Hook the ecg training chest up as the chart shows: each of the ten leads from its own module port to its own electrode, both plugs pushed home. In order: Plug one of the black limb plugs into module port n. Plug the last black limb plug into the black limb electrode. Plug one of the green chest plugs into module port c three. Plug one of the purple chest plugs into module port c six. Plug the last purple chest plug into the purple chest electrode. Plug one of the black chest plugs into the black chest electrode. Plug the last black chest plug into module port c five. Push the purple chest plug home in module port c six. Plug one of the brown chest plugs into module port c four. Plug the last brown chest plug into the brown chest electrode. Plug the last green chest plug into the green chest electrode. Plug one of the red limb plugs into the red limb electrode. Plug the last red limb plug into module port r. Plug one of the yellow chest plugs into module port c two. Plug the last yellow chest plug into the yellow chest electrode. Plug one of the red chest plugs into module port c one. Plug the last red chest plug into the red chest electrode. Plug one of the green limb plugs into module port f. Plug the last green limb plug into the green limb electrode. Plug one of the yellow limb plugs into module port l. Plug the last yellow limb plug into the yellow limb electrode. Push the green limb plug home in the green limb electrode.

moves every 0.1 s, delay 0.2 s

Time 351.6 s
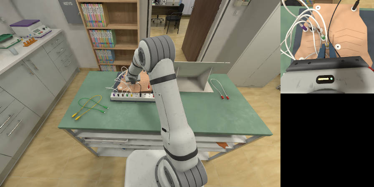C548 R482656425493583555599501511011e512542329 E500548

R499510500
R499510500
R498513500
R498515500
R499517500
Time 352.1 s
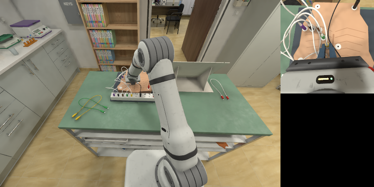C548 R482658426493583556599501511011e512543331 E500548

hold
hold
hold
R499511500
R499506500
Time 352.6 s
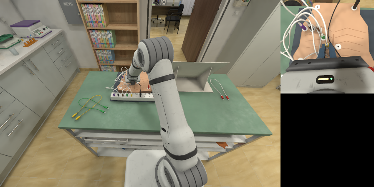C548 R482658426493582557599501511011e512544332 E500548

R499502500
R499499500
R499498499
hold
hold
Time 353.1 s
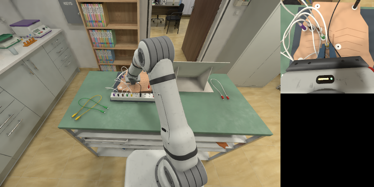C548 R482658425493583555599501511011e512543330 E500548

R499498499500500500514
R499498499500500500511
hold
hold
R500495498
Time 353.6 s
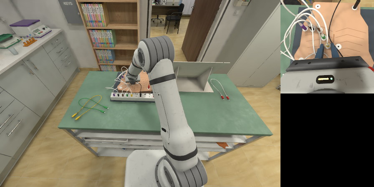C548 R482657425493583555599501511025e512543330 E500548

R501487493
R502479487
R502475485
R502476485
R502480487
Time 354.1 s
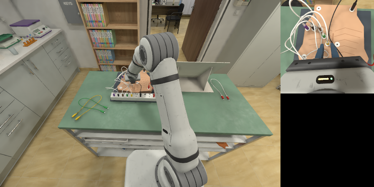C548 R482651422493583555599501511022e513539326 E500548

R501486491
R500493495
hold
hold
hold
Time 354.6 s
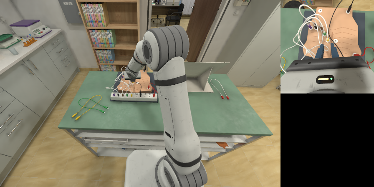C548 R483643417493583555599501511022e516533318 E500548

R506493492500500500506
R513486483
R519476473
R524472467500501500500
R535477468499503498500
R545487474498504495500
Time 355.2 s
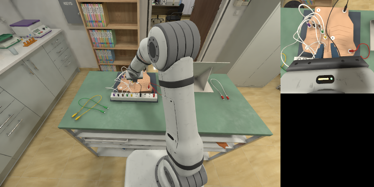C548 R487637410493583555599501511022e519527311 E500548

R551497484496506493500
R553502491495507492500
R555504494495508491500
R558505494494508492500
R559507495493507493500
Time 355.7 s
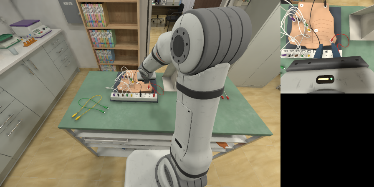C548 R508631399503585552600494504028e529520298 E500548

R559508496493507494500
R559507496492506495500
R558506495492506495500
R557506495492506496500
R555506495492505497500
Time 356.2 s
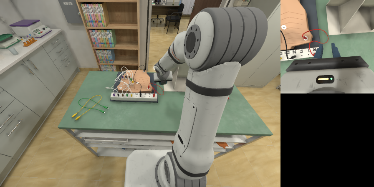C548 R542635396520590539598481492028e536521300 E500548

R554506494491505498500
R554505494491505499500
R555505494492504500500
R556505494492504501500
R555505494492503502500
